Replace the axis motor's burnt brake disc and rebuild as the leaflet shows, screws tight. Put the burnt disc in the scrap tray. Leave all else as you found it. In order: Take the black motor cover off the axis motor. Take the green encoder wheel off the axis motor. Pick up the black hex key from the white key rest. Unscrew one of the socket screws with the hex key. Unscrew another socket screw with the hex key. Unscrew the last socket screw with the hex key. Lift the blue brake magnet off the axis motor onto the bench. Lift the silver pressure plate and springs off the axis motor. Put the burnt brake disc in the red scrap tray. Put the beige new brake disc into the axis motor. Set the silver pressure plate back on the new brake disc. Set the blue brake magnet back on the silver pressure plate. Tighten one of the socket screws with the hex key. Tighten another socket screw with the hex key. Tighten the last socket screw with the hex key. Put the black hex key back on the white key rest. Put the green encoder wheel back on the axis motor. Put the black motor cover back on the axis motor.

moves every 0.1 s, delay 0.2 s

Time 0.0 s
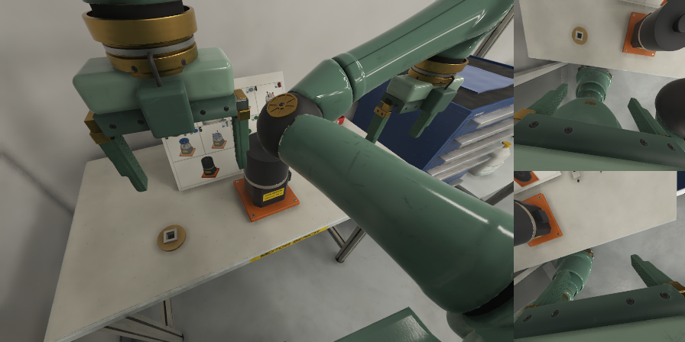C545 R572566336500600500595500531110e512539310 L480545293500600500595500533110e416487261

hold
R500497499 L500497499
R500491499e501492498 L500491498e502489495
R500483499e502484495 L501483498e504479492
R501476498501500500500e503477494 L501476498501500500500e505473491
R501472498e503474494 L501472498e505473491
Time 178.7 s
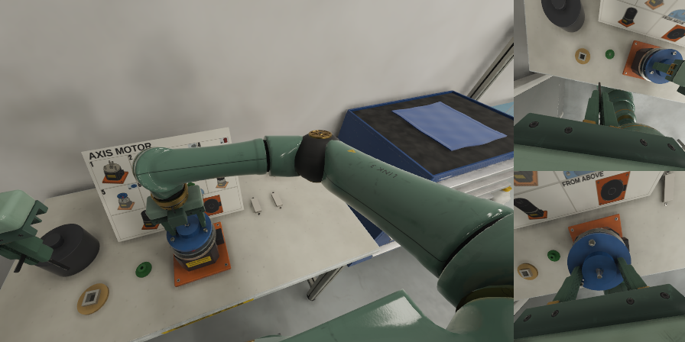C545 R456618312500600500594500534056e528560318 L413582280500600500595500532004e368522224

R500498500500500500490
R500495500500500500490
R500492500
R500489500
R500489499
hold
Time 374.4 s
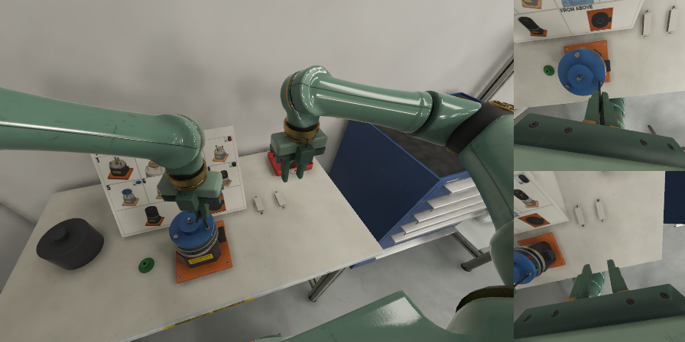C545 R522593334500600500595500531029e592547319 L468602312499600499597501475004e410519279

L501500501501557500500
L501500501500557500500
L501499501500557499500
L500499501501557499500
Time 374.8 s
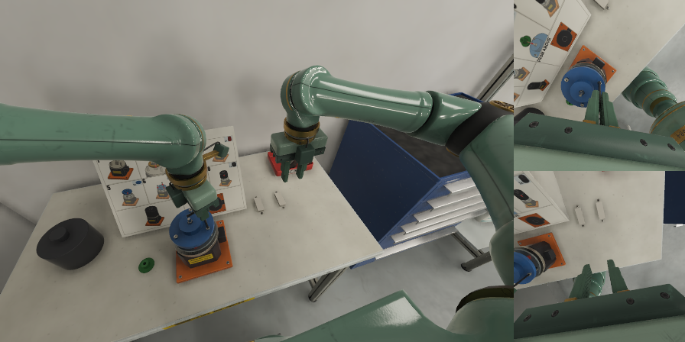C545 R522593334500600500595500531029e592547319 L468602312499600500548500412004e407527280

L500499501501556499500
L501499500501556500500
L501500501501556500500
L500500501501557500500
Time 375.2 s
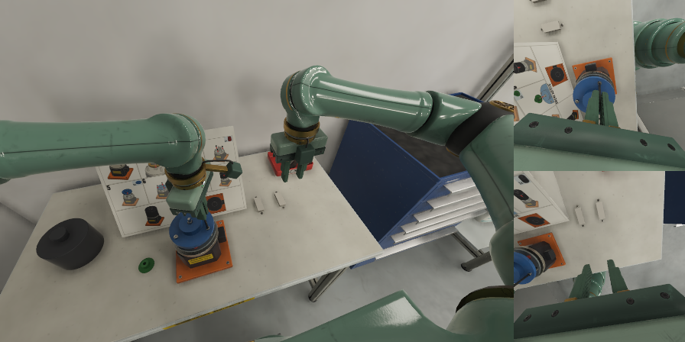C545 R522593334500600500595500531029e592547319 L468602312499600499469499405004e405535280

L500500501501557500500
L500500501501557500500
L500500500501558500500
L500500500501556500500
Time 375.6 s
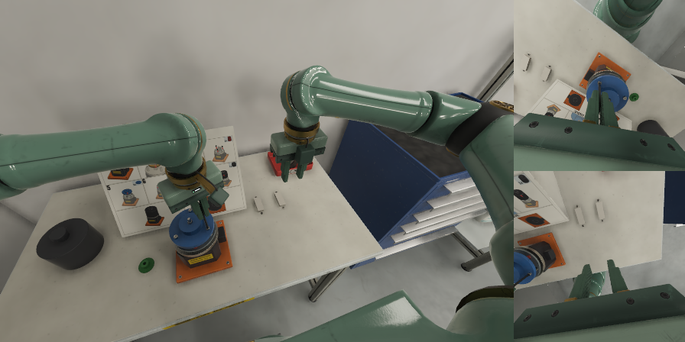C545 R522593334500600500595500531029e592547319 L468602312499600499409499459004e405542279

L500500500501556500500
L500500501501557500500
L500500501501557500500
L500500501501557500500
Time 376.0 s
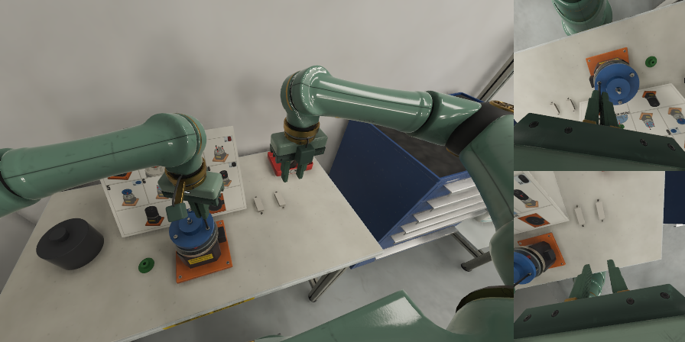C545 R522593334500600500595500531029e592547319 L468602312499600500407500538004e405549278

L500500501501557500500
L500498501501544500500
L500496500501523500500
L500495500
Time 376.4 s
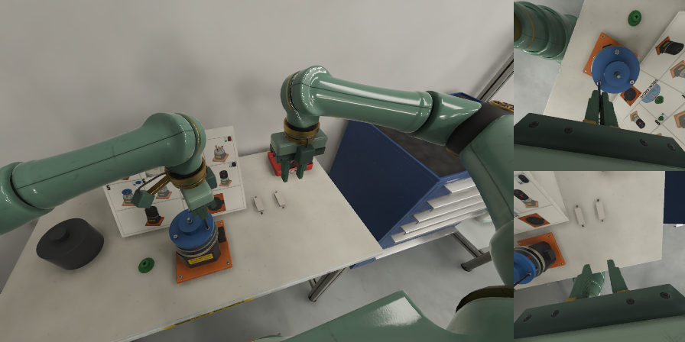C545 R522593334500600500595500531029e592547319 L468602313500600500459500591004e406556278

L500496499500484500500
L500497499500461500500e499488502
L500498499500448500500
L500499499500444499500
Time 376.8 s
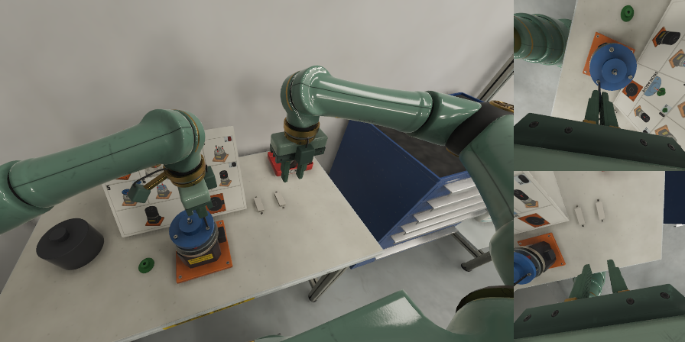C545 R522593334500600500595500531029e592547319 L468600313499600500442499581004e405553278

L500500499500443499500
L500500499499443499500
L501499499499444499500
L500499500500444500500
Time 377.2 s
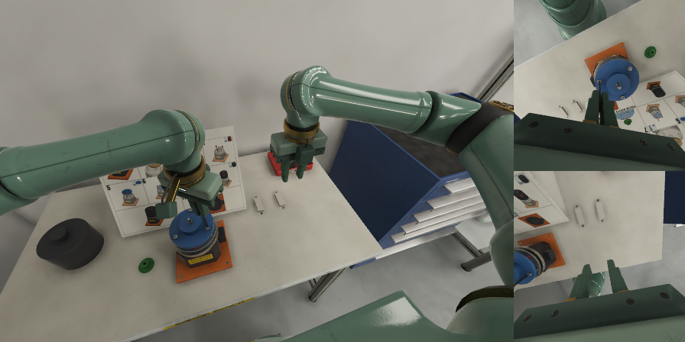C545 R522593334500600500595500531029e592547319 L468600313500600500401500513004e404545279

L500500499500444500500
L500500499500443499500
L500499499500443499500
L500499499500443500500
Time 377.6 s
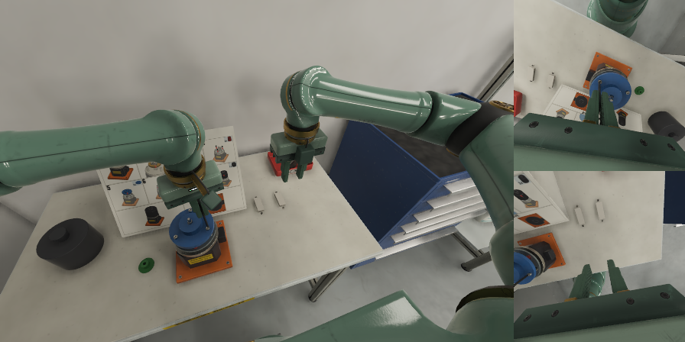C545 R522593334500600500595500531029e592547319 L468600313500600501422500437004e404538279

L501499499499444500500
L501500499499444499500
L500500500500443499500
L499500500500443500500
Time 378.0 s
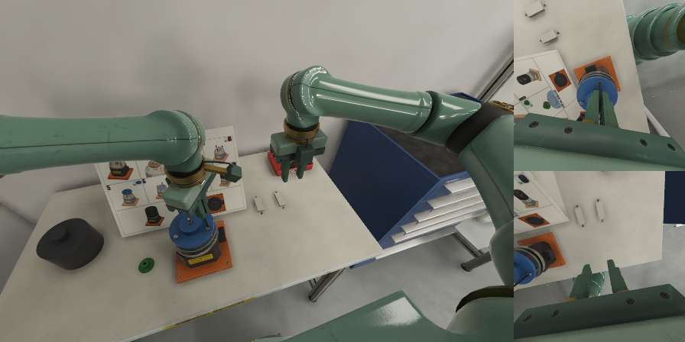C545 R522593334500600500595500531029e592547319 L468600313500600500492500400004e406530279

L500499499500444500500
L501499499500443500500
L500499499500443499500
L500500500500443499500
